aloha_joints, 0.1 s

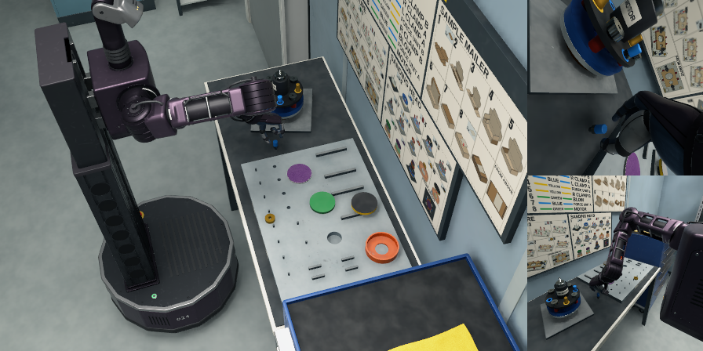R joints 103 16 -138 124 -144 73 -73, 445 -70 55, 9 -33 -94, 97 26 0, 20, tips 13 17 104, 13 62 105, 6 36 62, -8 34 56, -18 33 49. Torso joints 590. Base. Camera 131 -1399 1577, 12 61 -78, 96 -28 -7
[1.799, 0.286, -2.412, 2.156, -2.508, 1.268, -1.280, 0.24, 0.013, 0.017, 0.104, 0.013, 0.062, 0.105, 0.006, 0.036, 0.062, -0.008, 0.034, 0.056, -0.018, 0.033, 0.049, 0.590, 0.000, 0.000, 0.000]

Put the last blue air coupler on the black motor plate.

[1.790, 0.283, -2.413, 2.150, -2.513, 1.269, -1.278, 0.25, 0.013, 0.017, 0.104, 0.013, 0.061, 0.105, 0.006, 0.037, 0.061, -0.009, 0.034, 0.055, -0.018, 0.033, 0.049, 0.590, 0.000, 0.000, 0.000]
